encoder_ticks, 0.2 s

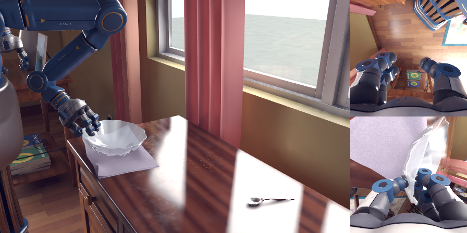R joints 47 68 18 142 54 -96 17, 243 -354 61, -5 -72 -70, -5 -69 72, 0, tips 0 -9 114, 15 14 117, -15 10 120. L joints -7 35 23 132 -65 32 41, 380 3 224, 9 -10 -99, -70 70 -13, 40, tips 0 32 116, 15 -31 118, -15 -30 118. Torso joints 247. Camera -658 -856 483, 91 22 -35, 23 -97 0
2582,2824,2247,3660,2657,954,2237,0,0,-9,114,15,14,117,-15,10,120,1965,2444,2310,3553,1310,2415,2512,40,0,32,116,15,-31,118,-15,-30,118,247

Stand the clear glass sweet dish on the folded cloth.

2594,2819,2244,3656,2634,981,2223,0,0,0,108,15,2,109,-15,-5,111,1965,2444,2309,3553,1308,2414,2512,40,0,32,116,15,-31,118,-15,-31,118,247
